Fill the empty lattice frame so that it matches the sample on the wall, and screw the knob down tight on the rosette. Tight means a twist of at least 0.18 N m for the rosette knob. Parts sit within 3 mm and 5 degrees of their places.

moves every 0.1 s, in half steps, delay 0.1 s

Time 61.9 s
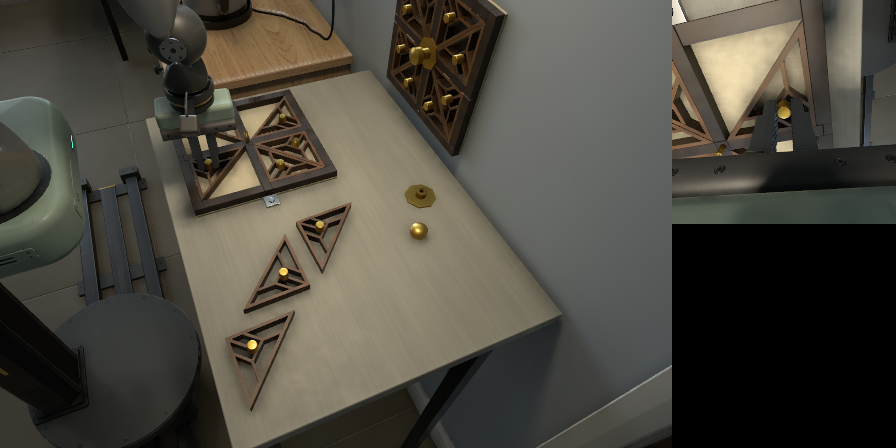C552 R451645392500600499404500472012e413505387

R498500500500500500518
hold
hold
hold
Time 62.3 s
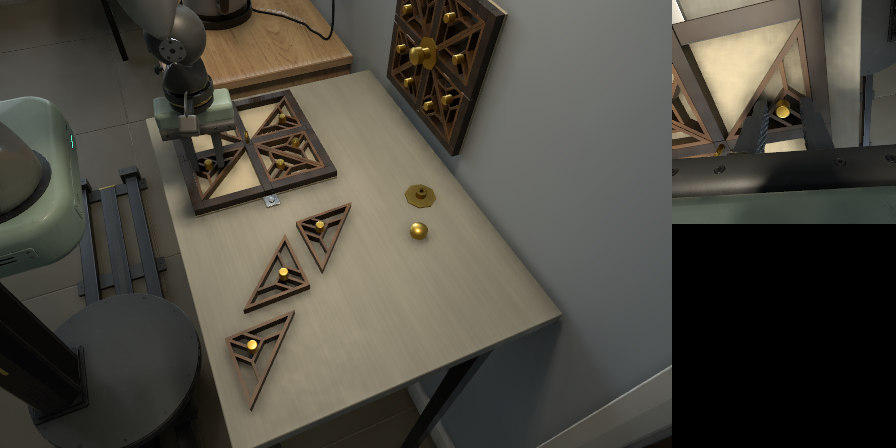C552 R451645392500600499404500472030e413505387

R500498500
R500484500
R503470495
R513466469
R521472437
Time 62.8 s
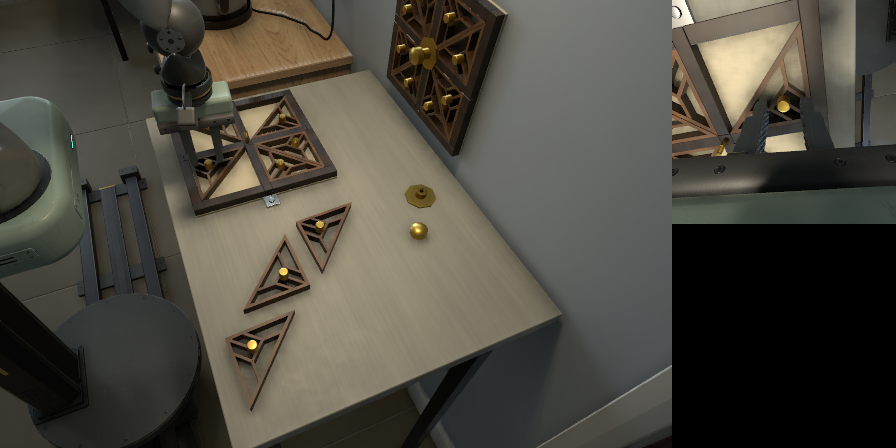C552 R452641391500600499404500472030e409503385

R527480414500502500500
R531486405
R535492400500502500500
R534496398
